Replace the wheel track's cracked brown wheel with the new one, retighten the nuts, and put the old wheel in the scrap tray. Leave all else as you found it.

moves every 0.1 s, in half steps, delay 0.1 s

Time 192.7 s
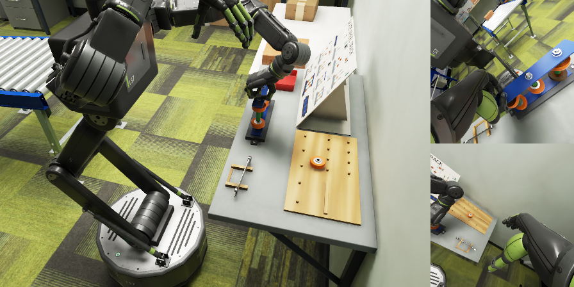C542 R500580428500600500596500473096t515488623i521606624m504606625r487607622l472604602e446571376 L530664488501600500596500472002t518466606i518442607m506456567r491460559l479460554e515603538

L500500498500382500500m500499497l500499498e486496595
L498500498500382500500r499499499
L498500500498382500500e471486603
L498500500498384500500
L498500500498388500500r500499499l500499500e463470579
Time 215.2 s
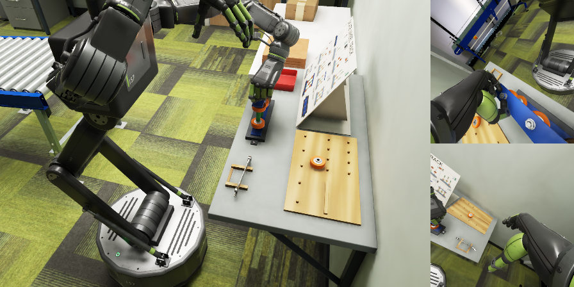C542 R500580428500600500596500473096t515488623i521606624m504606625r487607622l472604602e446571376 L531664488500600500572500570010t517471607i517435608m507457574r490460566l478461559e511611564

L494496499502618498500
L494496501503618496500e510480404
L496498501503618496500e502456411
L499496504503616496500e496444426
L499494504502586498500e494456450
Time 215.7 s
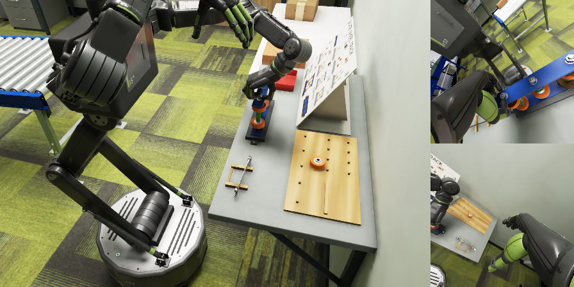C542 R500580428500600500596500473096t515488623i521606624m504606625r487607622l472604602e446571376 L530664487499600499595500468010t517471607i517435608m507457574r490460566l478461559e515606539

L499496504502540498500
hold
hold
hold
hold
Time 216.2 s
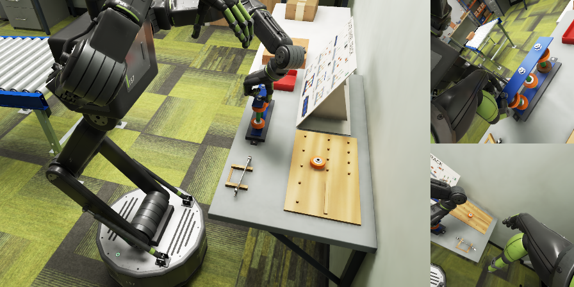C542 R500580428500600500596500473096t515488623i521606624m504606625r487607622l472604602e446571376 L530664488500600500576500434010t517471607i517435608m507457574r490460566l478461559e514601533

Lt501495500i501505500
hold
Li500505500
Li500503500
Lt500502499i500501499
Lt500500498i501503498r500499499l501500499
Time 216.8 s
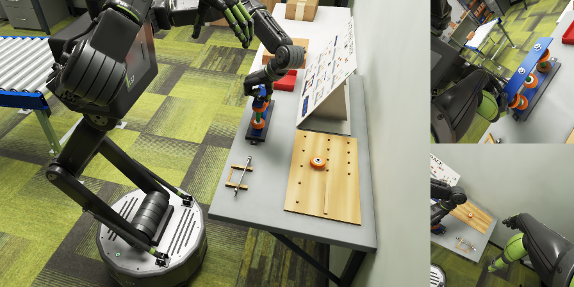C542 R500580428500600500596500473096t515488623i521606624m504606625r487607622l472604602e446571376 L530663488500600500576500435003t518467607i518440608m507457574r490460566l478461559e514600533

Lt500497497i501506497m500500497r500500497l501500497
Lt500494497i501507497
Lm500500497r500500497l501500497
Lt500494498i501508497m500500497r500500497l501499497
L498500502500490500500m500500497r500500497
L500500500500448500500m500500497r500500497l500500498
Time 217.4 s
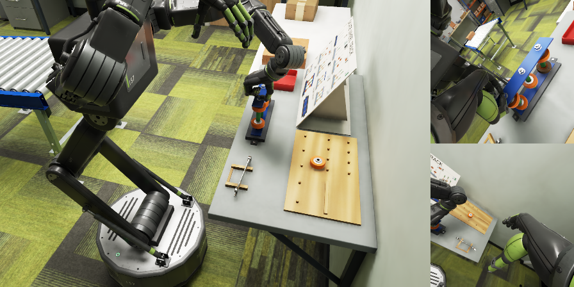C542 R500580428500600500596500473096t515488623i521606624m504606625r487607622l472604602e446571376 L530663488500600500576500435001t518466605i518442607m507457570r490460562l479461555e514600533

L500500498500404500500m500500497r500499497l500500498e501512541
L502500500500386500500i501507496m500500497
L502500500498382500500t500495498i501506497m500500497r500499498l500499498e497506581
L502502502498382500500t500496498r500499498
L500502502500382500500i501505497m500499498l500499499e482496600
